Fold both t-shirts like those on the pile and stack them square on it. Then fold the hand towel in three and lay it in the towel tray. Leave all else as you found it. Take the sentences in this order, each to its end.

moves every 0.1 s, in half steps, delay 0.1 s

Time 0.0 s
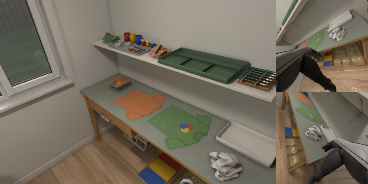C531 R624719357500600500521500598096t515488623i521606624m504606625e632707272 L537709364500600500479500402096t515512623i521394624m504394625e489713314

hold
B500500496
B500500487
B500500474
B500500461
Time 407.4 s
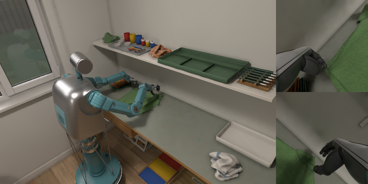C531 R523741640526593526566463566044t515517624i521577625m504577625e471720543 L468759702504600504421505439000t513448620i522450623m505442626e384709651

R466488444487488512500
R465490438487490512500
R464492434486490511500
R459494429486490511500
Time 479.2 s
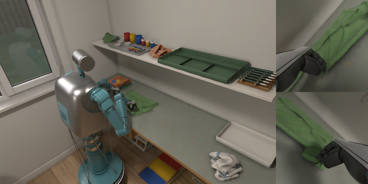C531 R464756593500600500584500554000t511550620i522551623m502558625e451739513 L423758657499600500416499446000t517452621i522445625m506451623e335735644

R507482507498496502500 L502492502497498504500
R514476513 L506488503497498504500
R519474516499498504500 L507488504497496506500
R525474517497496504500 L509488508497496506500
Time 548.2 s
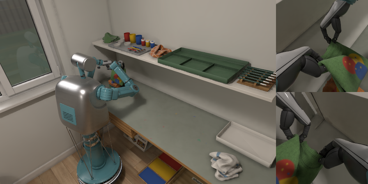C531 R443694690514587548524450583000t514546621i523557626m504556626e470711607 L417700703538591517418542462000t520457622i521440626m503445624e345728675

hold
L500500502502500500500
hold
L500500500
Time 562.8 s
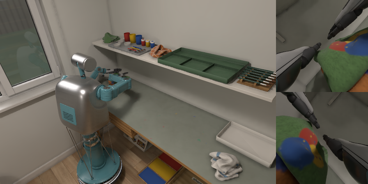C531 R436743714523591536549458576028t556604574i526641601m504653602e457700619 L412741741538591520420543458028t556396574i526360601m504347602e334736671

L500502500500500502500
Ri500499500
Ri501503496
R500504500 L500506500
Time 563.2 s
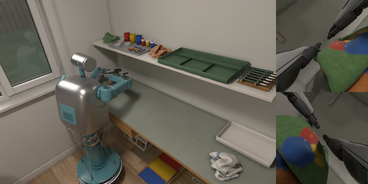C531 R436743714523591536549458576027t556604574i526639602m504653602e457700619 L412741741537591520420542458028t556396574i526360601m504347602e334736671

R500514500 L500516500
R500524500 L500524498
R500524500i500503496 L500524500
R498524500i500499500 L500522500
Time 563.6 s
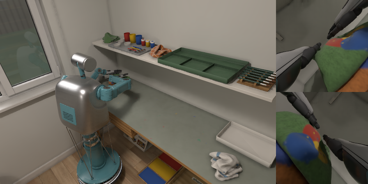C531 R436746714523591536549458576028t556604574i527641601m504653602e456701619 L412744741537591519420542458028t556396574i526360601m504347602e334737670

R498524500i500503496 L498524500
R500520500 L498522500
R500514498 L500516500
R500512498 L500510500
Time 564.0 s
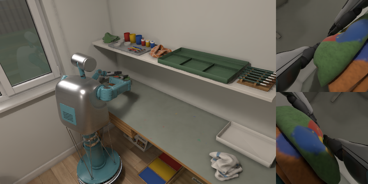C531 R436751714523591536549458576028t556604574i526640601m504653602e455704619 L411749741537591519420542458028t556396574i526360601m504347602e334738669

R500510500i500499500 L500508500
R500510500i500503496 L500508500
R500510500 L500510500
R500510500 L500510500
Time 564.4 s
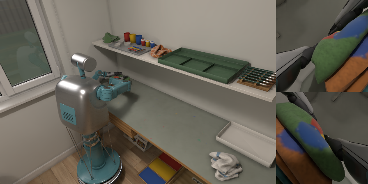C531 R436753714523591536549458576028t556604574i526640602m504653602e455705619 L411751741537591520420542458028t556396574i526360601m504347602e333738668

R500510500 L498510500
R500510498i500499500 L498510500
R500510498i501503496 L498512500
R500510500 L500510500
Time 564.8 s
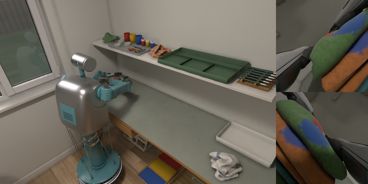C531 R436755714523591536549458576028t556604574i526639602m504653602e454707618 L411753741537591520420542458028t556396574i526360601m504347602e333739668

R500510500 L500510500
R500510500t499500501i500504495 L500508500t500501500
R500510500i500501498 L500510500
R500508500i500501497 L500508500
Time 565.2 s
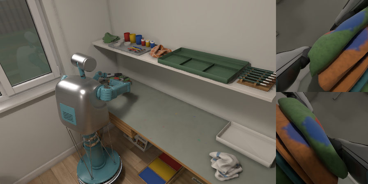C531 R436757714523591536549458576029t555604574i527642599m504654602e454708618 L411755741537591520420542458028t555396574i526360601m504347602e333739667

Ri500501497 L500506500t501500500
R500504500i501505492 L500504500t500499500i501496495
Ri500502495
Ri500502494 Li501496494
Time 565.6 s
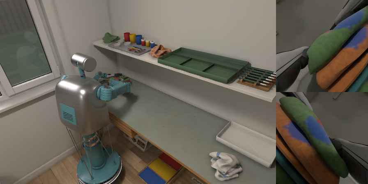C531 R436757714523591536549457576029t555604574i526642599m504654602e454708618 L411756741537591519420542458028t556396574i526359600m504347602e333740667

Ri500502495 Lt500500501i501496493
Ri500500501 Lt501501501i501496493
Ri500499503 Lt501501501i500497494
Ri500498504 Li500498497
